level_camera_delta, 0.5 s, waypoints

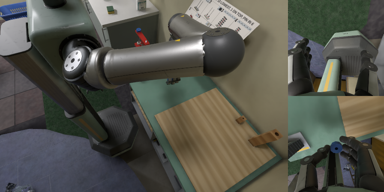R 160 612 478, 4 100 -5, 21 -6 -98, 28, tips 0 -23 145, 23 18 146, 0 23 147, -23 18 146. L -498 1230 788, -10 98 -18, 97 13 18, 126, tips 0 76 145, 23 -74 147, 0 -74 147, -23 -74 147. Base. Camera 1701, 2 86 51, 100 -2 0

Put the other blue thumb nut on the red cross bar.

R441444618496405507485t500508498i500498500m500491498r500498500 L500500500 B500500500
